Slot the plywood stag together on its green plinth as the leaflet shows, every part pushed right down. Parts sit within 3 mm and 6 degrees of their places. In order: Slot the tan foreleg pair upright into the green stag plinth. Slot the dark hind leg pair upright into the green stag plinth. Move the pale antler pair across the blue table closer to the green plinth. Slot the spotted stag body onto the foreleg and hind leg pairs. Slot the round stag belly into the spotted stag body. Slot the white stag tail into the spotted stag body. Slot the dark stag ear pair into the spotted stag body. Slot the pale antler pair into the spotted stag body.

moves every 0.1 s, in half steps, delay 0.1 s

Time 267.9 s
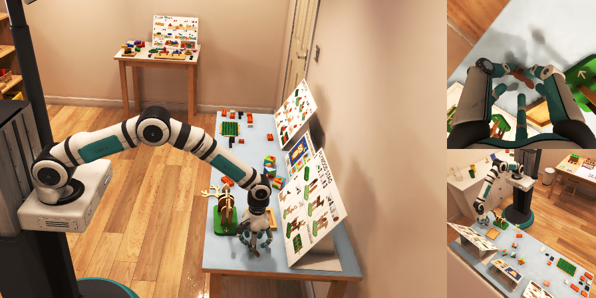C532 R543754500499600500511500599058t500464647i523493647m521530647r477531647l463488647e457634497

R497522500
R497512500
hold
R499500499
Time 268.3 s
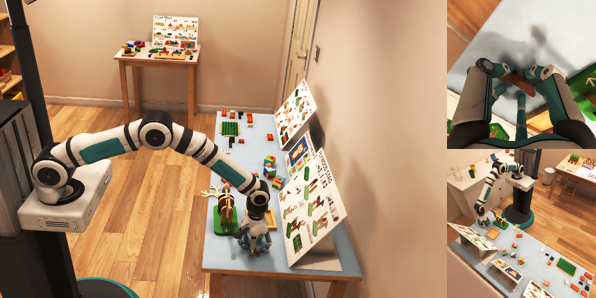C532 R542759500500600500511500599058t500464647i523493647m521530647r477531647l463488647e459637497

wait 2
Rt500502500i498501500m499498500r501498500l502501500
Rt500505500i495502500m497496500r503496500l505502500
Rt500505500m497496500r503496500
Rt500505500i495501500m497496500r503496500l505502500
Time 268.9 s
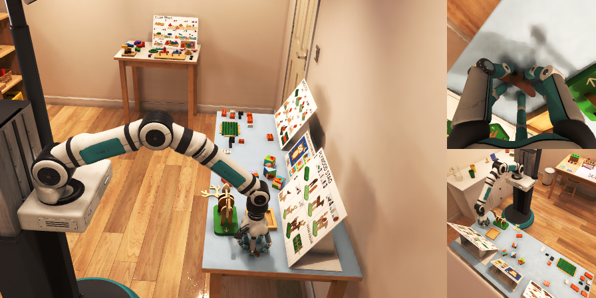C532 R542759500500600500511500599054t500466647i521493647m520528647r478530647l465489647e459637497

Rt500505500i495501500m497496500r503496500l505501500
Rt500505500i495502500m497496500r503496500l505501500
Rt500505500i494502500m497496500r503496500l505502500
Rt500505500i494502500m497496500r503496500l505502500
